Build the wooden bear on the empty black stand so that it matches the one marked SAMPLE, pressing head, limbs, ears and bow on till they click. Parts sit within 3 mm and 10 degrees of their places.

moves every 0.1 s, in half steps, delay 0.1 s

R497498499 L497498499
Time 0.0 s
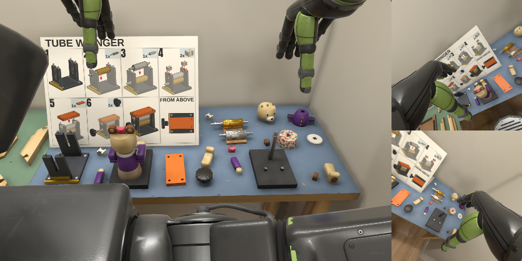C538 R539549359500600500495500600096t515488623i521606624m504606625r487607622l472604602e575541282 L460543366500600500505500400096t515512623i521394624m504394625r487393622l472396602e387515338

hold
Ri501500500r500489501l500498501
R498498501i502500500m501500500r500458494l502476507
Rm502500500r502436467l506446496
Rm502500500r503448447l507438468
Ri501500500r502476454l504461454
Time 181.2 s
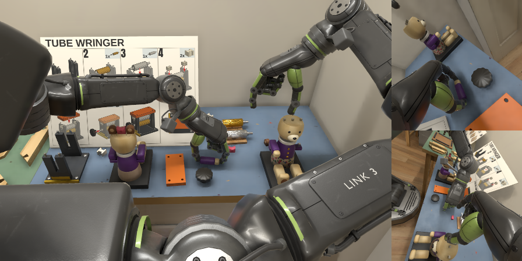C538 R542585385495598483404499526045t515506625i515588625m506544574r490540566l479539559e574554319 L509629388500600501401500512030t515485624i515424625m506455563r490457556l478458551e420569359

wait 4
Lt502480497i502519497
L498498497t501492499i501508499
Lt500501500i500499500
Lt500503500i500497500
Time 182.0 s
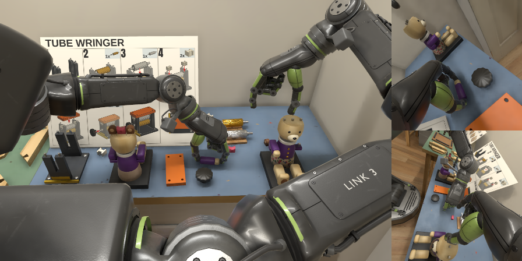C538 R542585385495598483404499526045t515506625i515588625m506544574r490540566l479539559e574554319 L509629388500600500401500511031t515485624i515423625m506455563r490457556l478458551e420568359

Lt500505500i500496500
Lt500508500i500491500m500501504r500501504l500501503
Lt500506500i500493500m500502507r500501503
Lt500503500m500501509r500502507l501502506
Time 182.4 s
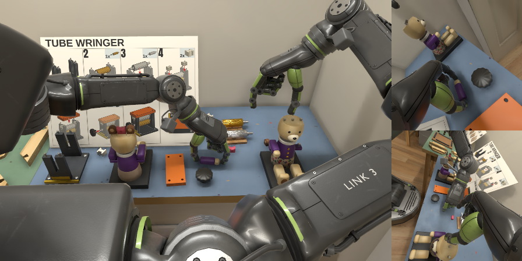C538 R542585385495598483404499526045t515506625i515588625m506544574r490540566l479539559e574554319 L509629388500600500401500511038t515490624i515418625m506456563r490457556l478458551e420568359

Lr500501504l500501504
Lt500499500m500499504l500500503
Lm500499502r500500502l500500502
Lm500500502r500500502
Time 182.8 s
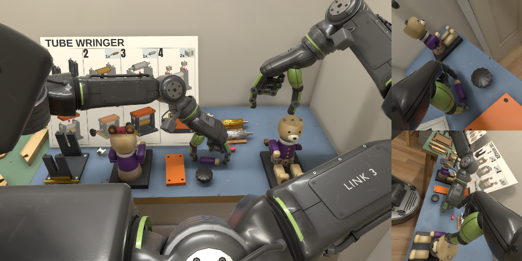C538 R542585385495598483404499526045t515506625i515588625m506544574r490540566l479539559e574554319 L509629388500600500401500511043t515493624i515414625m506457573r490459562l478460557e420568359

hold
Lr500500502l501500501
hold
L497496499
L497484499l500501501
L499468498e502496499
L499448498e500496500
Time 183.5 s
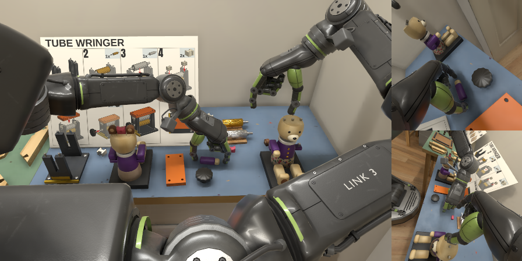C538 R542585385495598483404499526045t515506625i515588625m506544574r490540566l479539559e574554319 L509628388500600500401500511042t515493624i515414625m506457574r490459565l479460559e420567359

L498430497e500488500
L495418498e499478498
L494412497e505472497
L494410497e507460492
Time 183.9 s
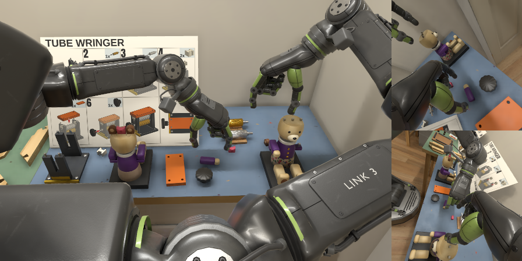C538 R542585385495598483404499526045t515506625i515588625m506544574r490540566l479539559e574554319 L509615388500600501401500511042t515493624i515414625m506457574r490459565l479461560e419564359

L493412495
L492414493
L486420492
L479424491500494500500
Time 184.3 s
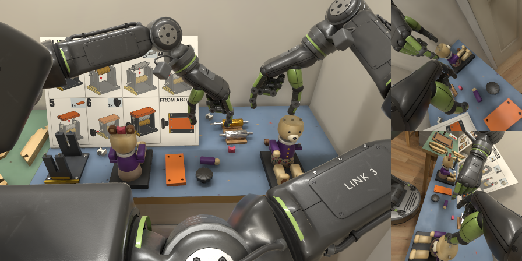C538 R543585385495598483404499526045t515506625i515588625m506544574r490540566l479539559e574554319 L508596388500600501401500511042t515493624i515414625m506457574r490459565l479461560e419555357

L472428490500486500500
L456430490500482500500e454448496
L440434487500482500500e439448497
L428438485499484498500e425454496
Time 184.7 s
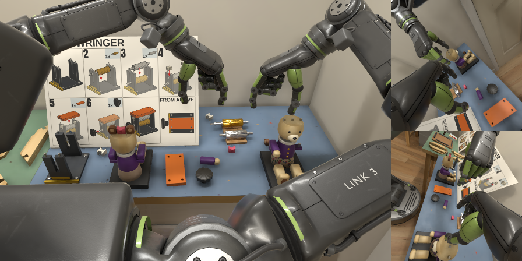C538 R542585385495598483404499526045t515506625i515588625m506544574r490540566l479539559e574554319 L502580386500600501400500503042t515493624i515414625m506457574r490459565l479461560e412545356

L420444483497484499500e420458492
L417450482498482501500
L421456482500480500500
L425458484500476500500
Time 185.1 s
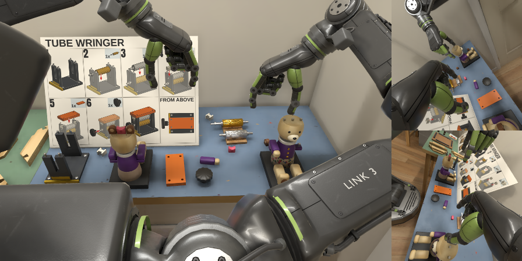C538 R542585385495598483404499526045t515506625i515588625m506544574r490540566l479539559e574554319 L486568383500600500401500490042t515493624i515414625m506457574r490459565l479461560e393536354

L428462485498472501500e435464470
L425466484498470501500e434462463
L421466482500470500500
L419468481500470500500
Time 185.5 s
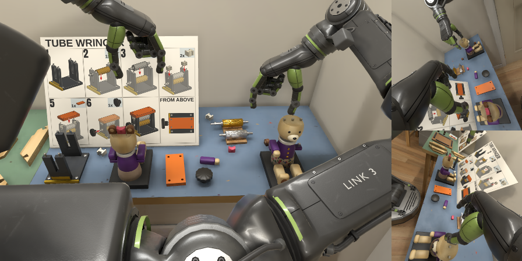C538 R542585385494598483404499526045t515506625i515588625m506544574r490540566l479539559e574554319 L470560380500600500405500470042t515493624i515414625m506457574r490459565l479461560e377528348

L418472479498470501500
L421478482499470503500e442478452
L429482483501472502500e449480453
L444486485500478500500e462490464
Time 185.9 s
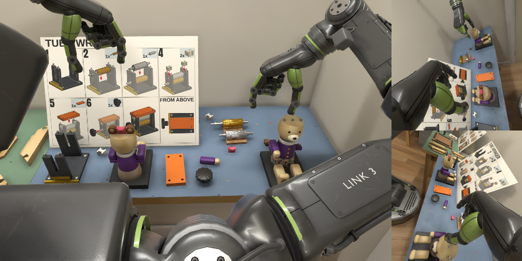C538 R542585385495598483404499526045t515506625i515588625m506544574r490540566l479539559e574554319 L453555376500600500414500449042t515493624i515414625m506457574r490459565l479461560e362524338

L460492490500486500500e473496476
L478496494
L492498498500498500500
hold
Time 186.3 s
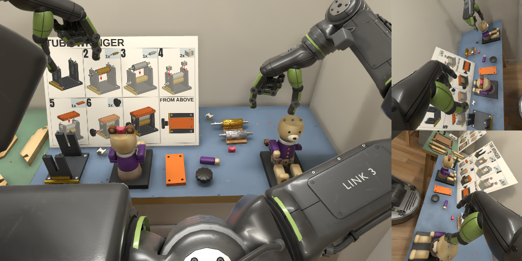C538 R542585385495598483404499526045t515506625i515588625m506544574r490540566l479539559e574554319 L444553374500600501421501439042t515493624i515414625m506457574r490459565l479461560e355522332

hold
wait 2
L498498497
L497498495
hold
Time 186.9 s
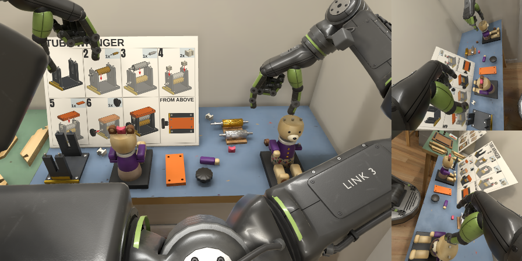C538 R542585385495598483404499526045t515506625i515588625m506544574r490540566l479539559e574554319 L444553374500600500421501439042t515493624i515414625m506457574r490459565l479461560e355522332

hold
L497498499
hold
R490498499
R473500501498498501500
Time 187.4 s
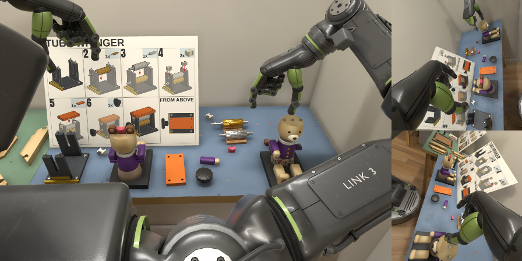C538 R542585385495598483404499526045t515506625i515588625m506544574r490540566l479539559e574554319 L444553374500600500421501439042t515493624i515414625m506457574r490459565l479461560e355522332

R452504504496494500500
R429512508495492498500
R415520508494490501500
R417526507492490502500
